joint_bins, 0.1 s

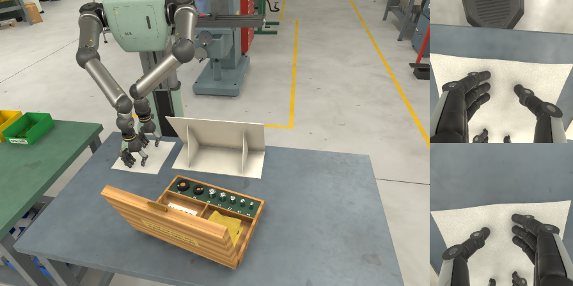R joints 76 -8 -125 46 -57 12 -108, 581 -1 18, 0 -1 -100, -19 -98 1, 38, tips 0 -30 145, 23 27 147, 0 26 147, -23 27 147. L joints 80 9 -124 91 -54 -11 70, 429 32 18, -1 -1 -100, 19 98 -2, 41, tips 0 32 144, 23 -27 146, 0 -27 146, -23 -27 146. Torso joints 908. Base. Camera 1614 489 919, -79 -8 -61, -5 100 -7

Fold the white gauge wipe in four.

128 128 128 128 128 128 128 58 128 129 128 128 128 128 128 127 128 128 127 128 128 128 128 128 128 128 128 69 128 128 128 128 129 128 128 129 128 128 128 128 128 128 128 128
